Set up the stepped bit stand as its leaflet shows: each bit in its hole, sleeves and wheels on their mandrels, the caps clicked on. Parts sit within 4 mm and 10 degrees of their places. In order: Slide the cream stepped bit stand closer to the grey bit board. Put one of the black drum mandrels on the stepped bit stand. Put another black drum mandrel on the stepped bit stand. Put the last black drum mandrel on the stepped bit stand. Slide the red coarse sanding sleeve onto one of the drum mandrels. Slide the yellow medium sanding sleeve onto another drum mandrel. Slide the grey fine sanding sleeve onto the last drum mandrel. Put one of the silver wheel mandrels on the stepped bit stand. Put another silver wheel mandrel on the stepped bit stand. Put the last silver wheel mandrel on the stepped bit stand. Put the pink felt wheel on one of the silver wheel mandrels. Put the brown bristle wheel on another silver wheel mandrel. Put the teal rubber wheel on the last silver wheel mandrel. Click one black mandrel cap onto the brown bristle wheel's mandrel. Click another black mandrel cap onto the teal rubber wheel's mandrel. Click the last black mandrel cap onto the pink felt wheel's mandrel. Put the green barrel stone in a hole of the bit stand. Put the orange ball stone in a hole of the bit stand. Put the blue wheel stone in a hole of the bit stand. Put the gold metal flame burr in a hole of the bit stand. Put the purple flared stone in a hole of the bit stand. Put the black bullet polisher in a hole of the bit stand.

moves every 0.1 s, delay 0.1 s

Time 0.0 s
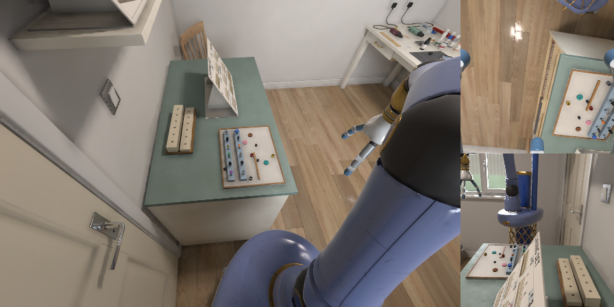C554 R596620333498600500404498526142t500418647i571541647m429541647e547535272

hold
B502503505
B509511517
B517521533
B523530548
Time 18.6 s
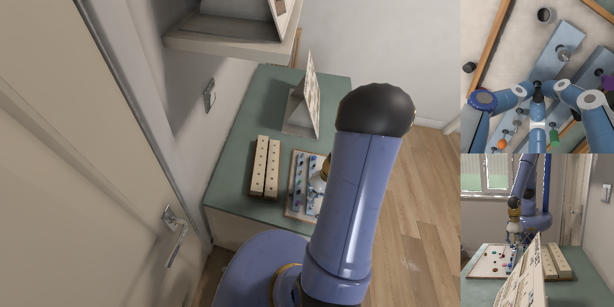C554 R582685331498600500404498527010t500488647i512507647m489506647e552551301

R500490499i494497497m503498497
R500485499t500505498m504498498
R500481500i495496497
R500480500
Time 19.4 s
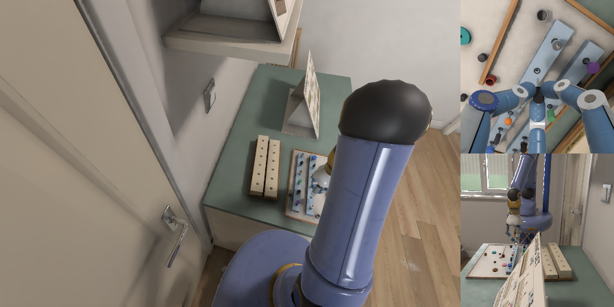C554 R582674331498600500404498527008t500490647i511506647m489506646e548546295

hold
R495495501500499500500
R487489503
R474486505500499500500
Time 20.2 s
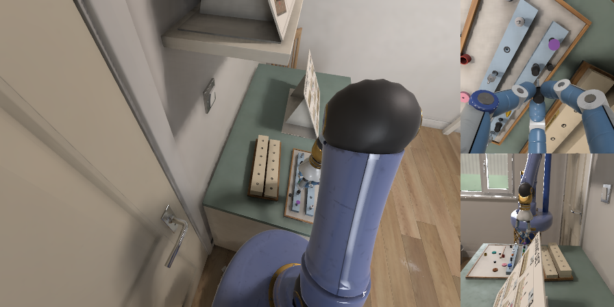C554 R563667335498600500403498523008t500490647i511506647m489506646e536542287

R448492511i495496497m504498498
R447496511500498501500
R449500511500497501500
R457506510500497501500t500505497i494496497m505497497e479507504
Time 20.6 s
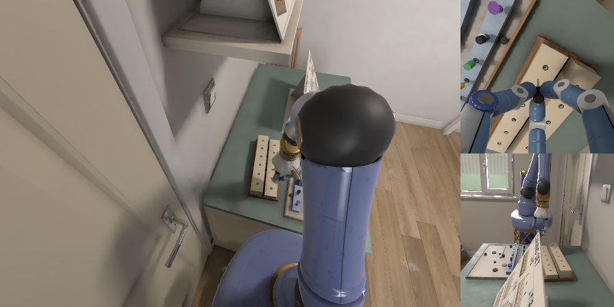C554 R540664340499600499402499520008t500490647i511506646m489507646e527542285

R467511507t500505498i495496498m505498498
R482512505500499501500i494496497
R494511502i495496497
R500509500t500504498
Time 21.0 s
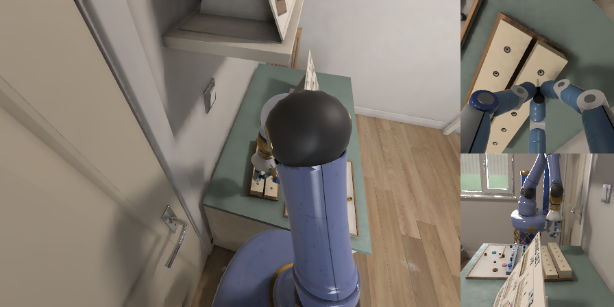C554 R527669343498600499402498517008t500490647i511506647m489507646e521545288

R500505500
R500502500
hold
hold
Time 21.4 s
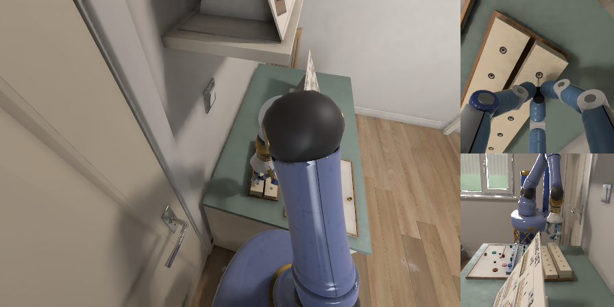C554 R527671343498600499401498517008t500490647i511506647m489507646e521546289

hold
R500502499
R500504498
R500504498
R500504499
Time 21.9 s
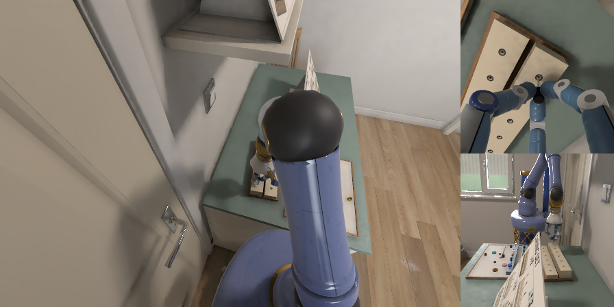C554 R527672343498600499402498517008t500490647i511506647m489507646e521546290

R500504500
R500503500
R500503500
R500504499
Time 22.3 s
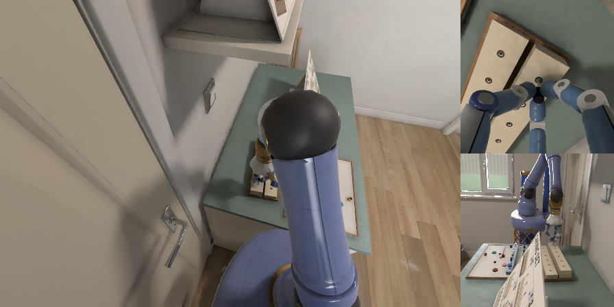C554 R527674343498600499402498517008t500490647i511506647m489507646e521547291

R500505500
R501505500
R501505500
R500505500
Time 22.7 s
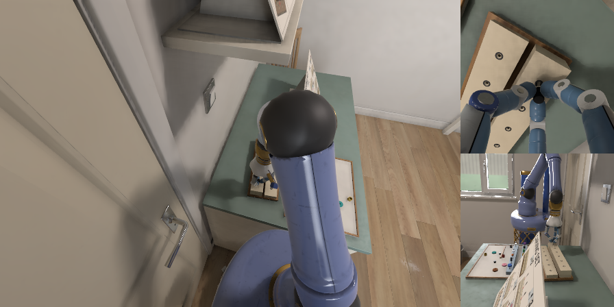C554 R527676343498600499401498517008t500490647i511506647m489507646e521548293

hold
hold
Rt500505497i494496497m505497497
Rm506496497
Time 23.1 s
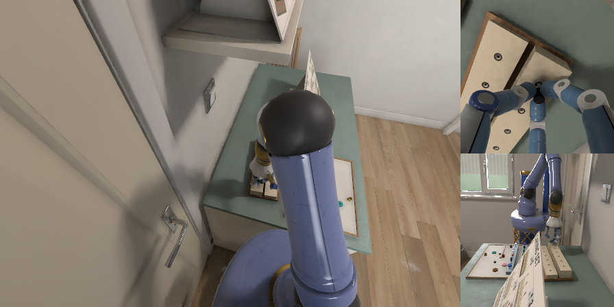C554 R527677343498600499402498517008t500490646i511506646m489507646e521549293

Rt500504498m505497497
Rt500502499i498498499m502499499
Rt500500501i501500500m500501500
Rt500499500i501501500m499501500
Rt500498500i502501500m498501500
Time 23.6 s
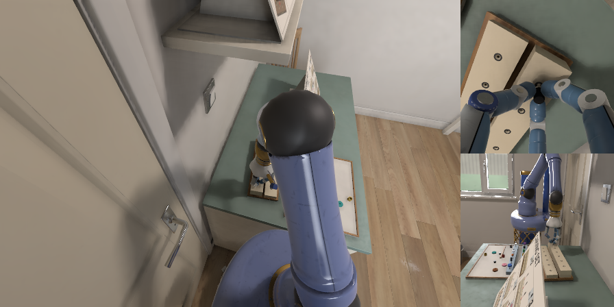C554 R527677343498600499402498517010t500489647i512507647m488508646e521549293

Rt500497500i502501500m498501500
Rt500495500i504502500m496502500
Rt500492500i505503500m494503500
Rt500493500m496502501
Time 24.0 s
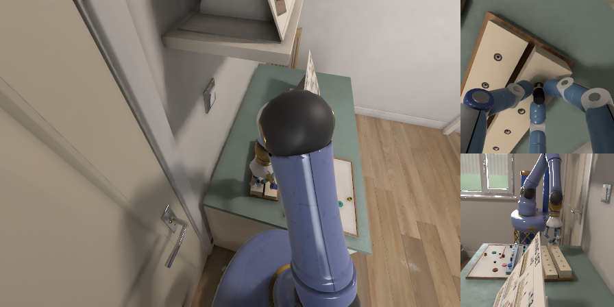C554 R527677343498600499402498517019t500483647i516509647m485510646e521549293

hold
Rm499500500
R501493500
R502486500
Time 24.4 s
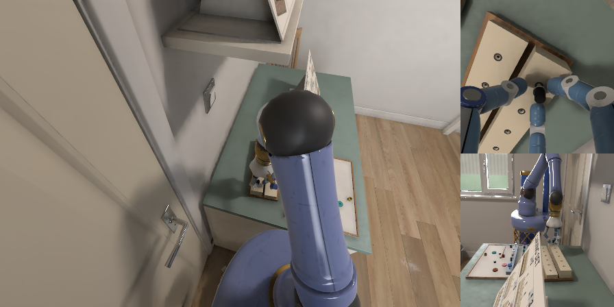C554 R527676342498600499401498517026t500479647i518510647m482510646e521548292

R509482498
R519481497500501499500t500499500i501501500m499501500
R531487495500502500500
R541494493500503500500
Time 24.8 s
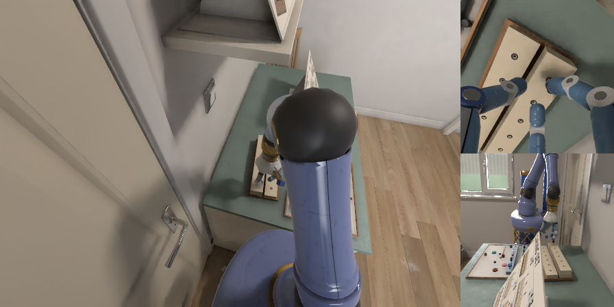C554 R536669341498600500402498519027t500478647i519511647m482511646e526544288

R546499491500503500500e517497502
R546502491500503500500
R546507491499503499500
R545511492499503499500
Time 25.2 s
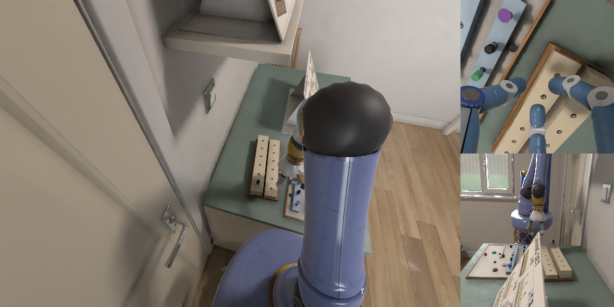C554 R556670337498600499403498523028t500478647i519511647m481511646e535543290

R537513493500503499500
R528515495
R516514497
R507511499
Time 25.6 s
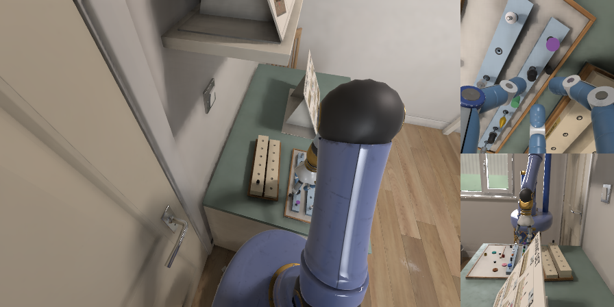C554 R568676335498600499403498526028t500478647i519511647m481511646e542547295

R502506499
hold
R500500500
hold
R500500500
R500505500
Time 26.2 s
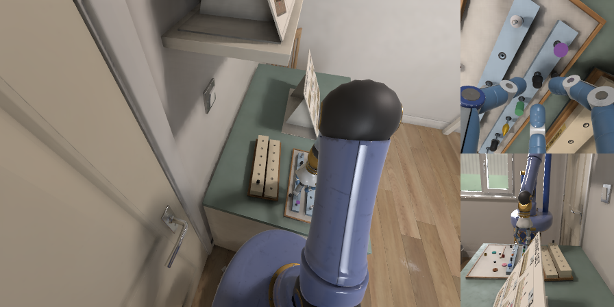C554 R569678335498600499403499526028t500478647i519511647m481511646e542547297

R500510500
R500512500
R500512500e501508509
R500510500
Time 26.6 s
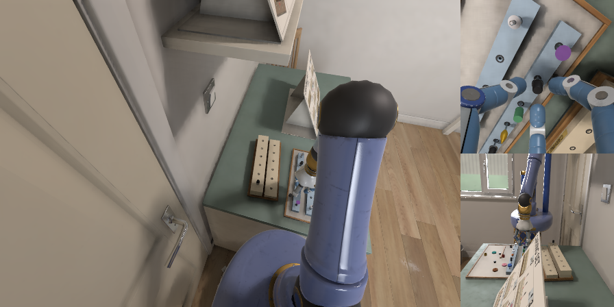C554 R569682335498600499403499526028t500478647i519511647m481511646e543550300

R500507500
hold
R501501500
R500500500t500503500i498499500m501499500
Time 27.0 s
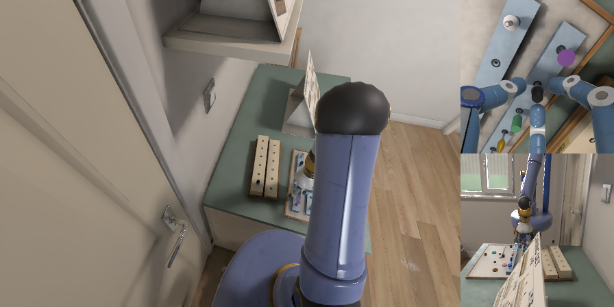C554 R569685335498600499403499526028t500478647i519511647m481511646e544551302

Rt500506500i495497500m504497500
Rt500506500
Rt500506500i495497500m504498500
Rt500506500i495497500m504498500
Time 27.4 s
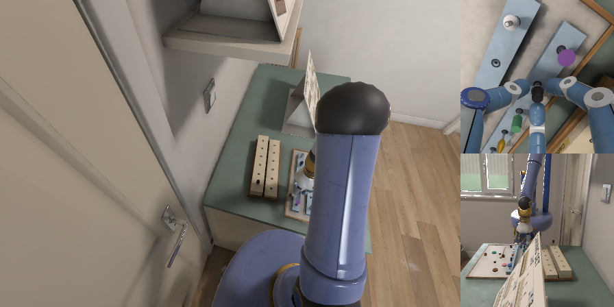C554 R569685335498600499403499526018t500484647i515509647m484509646e544551302

Rt500506500i495497500m504498500
Rt500506500i495497500m504497500
Rt500501499m504497500
Rt500503498i496498498m502499499
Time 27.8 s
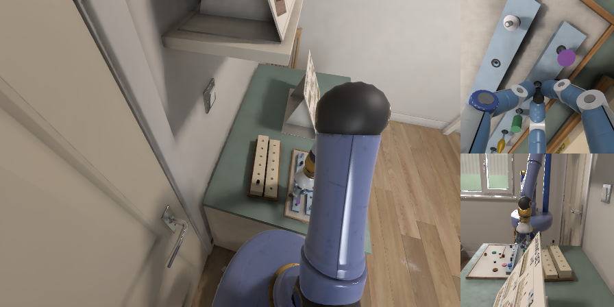C554 R569685335498600499403499526009t500489648i511507648m488507647e544551301

Rt500507496i492495495m506497496
Rm507497496
R500497500
R500493500
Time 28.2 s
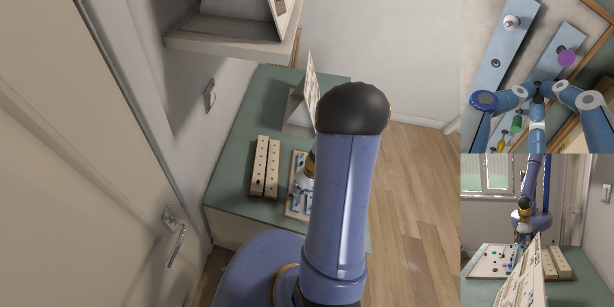C554 R569685335498600499403499526008t500490647i510506647m488507646e543551301

R500488500m507496496
R500483500
R500481500
R500481500
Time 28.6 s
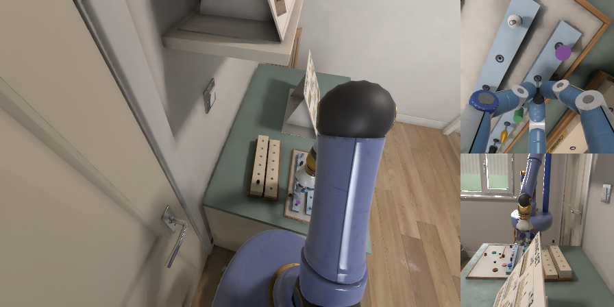C554 R569679335498600500403499526007t500490647i510506647m489506646e542547296

R500487500
hold
hold
hold
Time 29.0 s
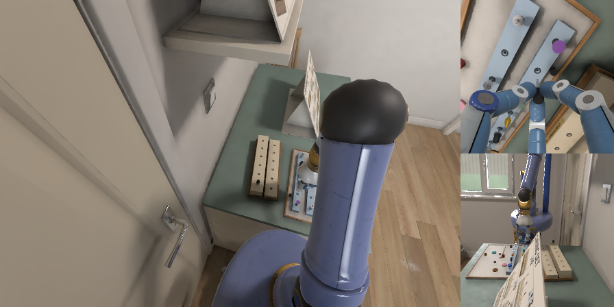C554 R569674335498600499403499526007t500490647i510506647m489506646e541546294

hold
R497494503
R492488507
R482486514500499500500
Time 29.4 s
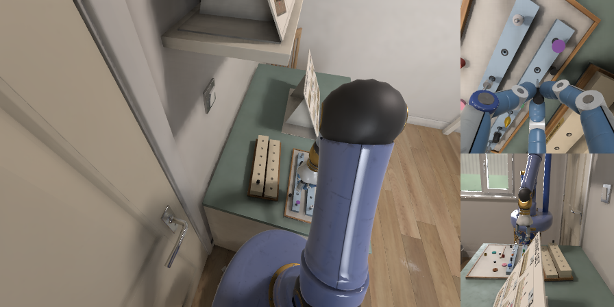C554 R568673336498600499403499526007t500490647i510506647m489506646e540545293

R474486522500498500500
R467487528500498501500e480504502
R463489530500497501500
R462492531500497500500
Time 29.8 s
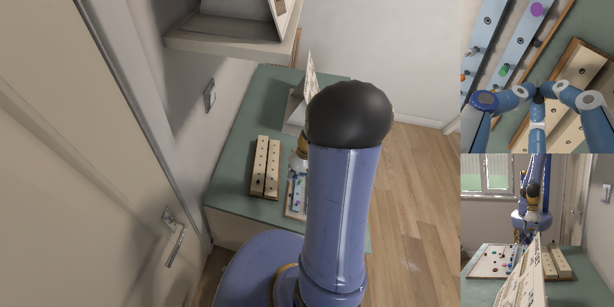C554 R556667346498600499403498523007t500490647i510506647m489506646e532546293

R462494532500497500500
R463497531
R464501529501498501500
R473507522501498501500
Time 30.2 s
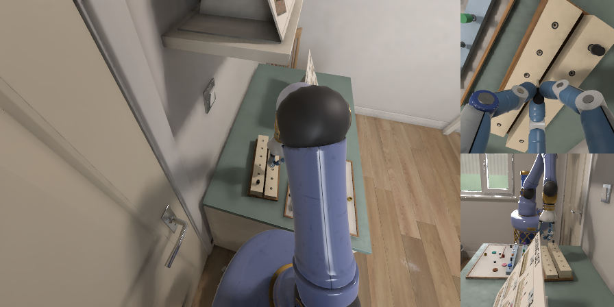C554 R539665360498600499402499519007t500490647i510506647m489506646e525551298

R482511515
R491512508501499500500
R497510503t500504498i495496497m504498498
R499508500e496504503
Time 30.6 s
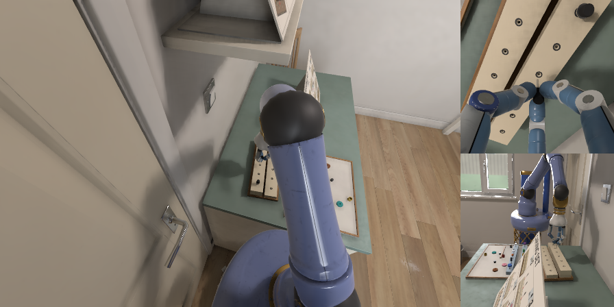C554 R532669366498600499402499517007t500490647i510506647m489506646e522556302

R500505500m505498498
hold
hold
hold
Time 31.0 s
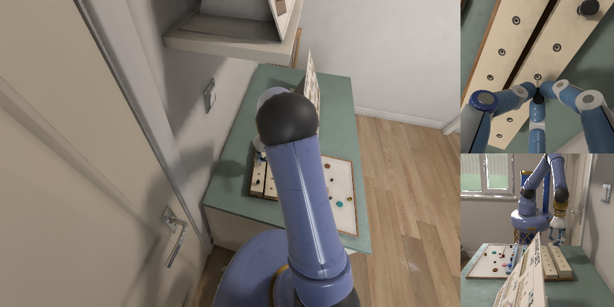C554 R532671366498600499402498517008t500490647i510506647m488507646e521556303

hold
Rt500505498i494496496
R500502500m506497497
R500504500i493496496
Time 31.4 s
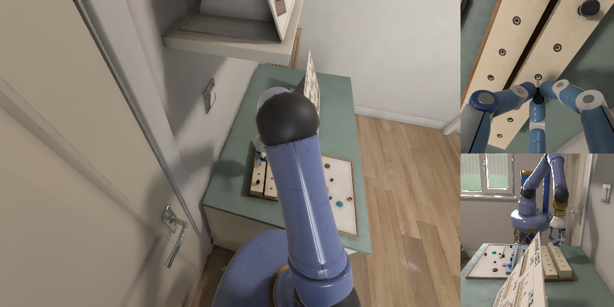C554 R532672366498600500402498517008t500490647i510506647m488507646e521557303

R500505500
R499504500
R499503500
R500502500
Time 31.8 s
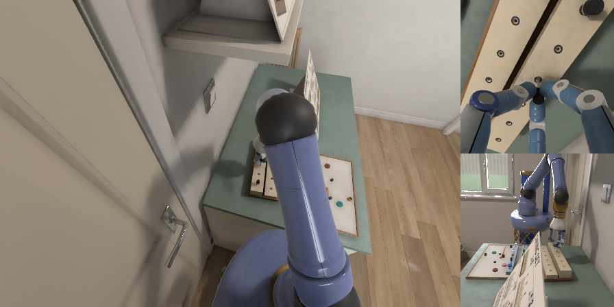C554 R532673366498600499402498517008t500490647i510506647m488507646e521557304

R500503500
R500504500
R500505500
R500505500
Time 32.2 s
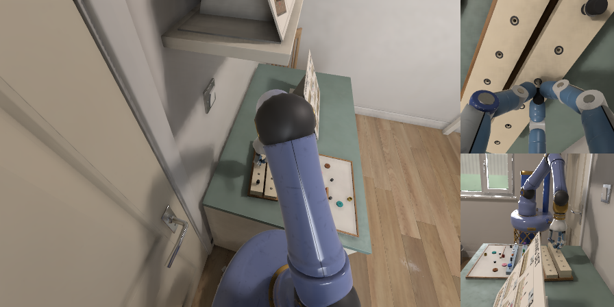C554 R532675366498600500402498517008t500490647i510506647m488507646e521558304

R500505499
R500505499
hold
hold
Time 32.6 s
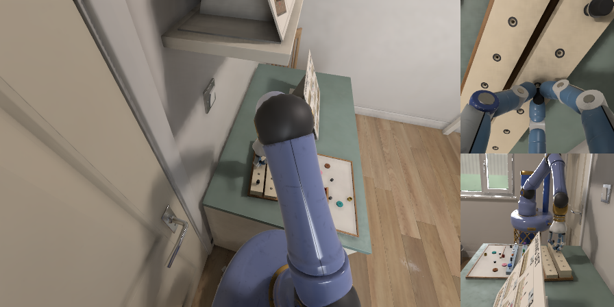C554 R532677366498600500402498517008t500490647i510506647m488507646e521559305

Ri494496497m505497497
Rt500502499i498499499m502499499
Rt500499500i501500500m499500500
Ri501501500m499501500
Rt500498500i502501500m499501500
Rt500497500i502501500m498501500
Rt500493500i504502500m496503500
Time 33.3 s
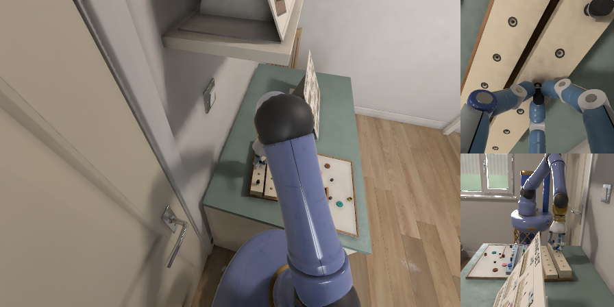C554 R532677366498600500402498517012t500487647i513507647m487508646e521559305

Rt500491500i506503500m494504500
Rm496502500
hold
R500499500
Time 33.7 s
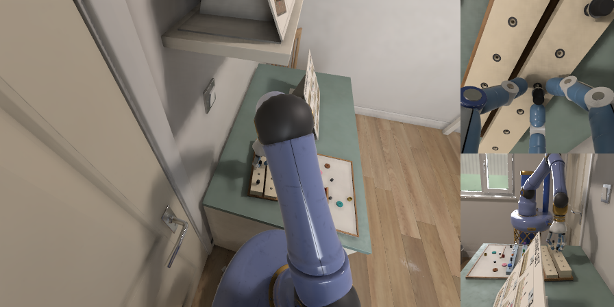C554 R532677366498600500402498517026t500479647i518510647m482511646e521559305

R500492500
R502484500
R513481501
R525482503500501500500i501501500
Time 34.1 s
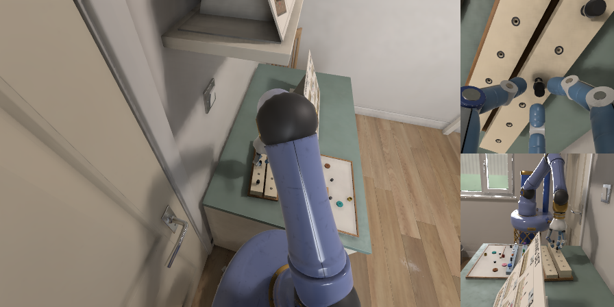C554 R534672366498600500402498517026t500478647i518510647m482511646e523556303

R538488504499503500500
R547495505500503500500e519502508
R550500505500503500500e520506510
R551502505500503500500e523508512
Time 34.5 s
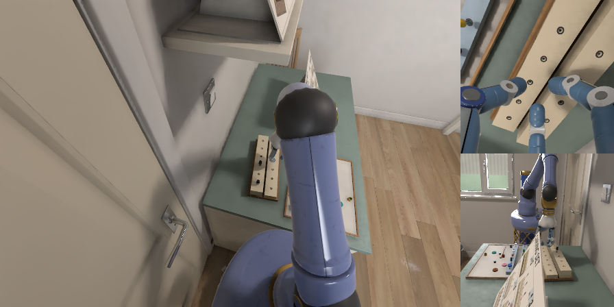C554 R553668368498600499402498522027t500478647i519511647m482511646e531557306

R551506505500503500500
R550509505500503500500
R541513504
R531516504501502499500
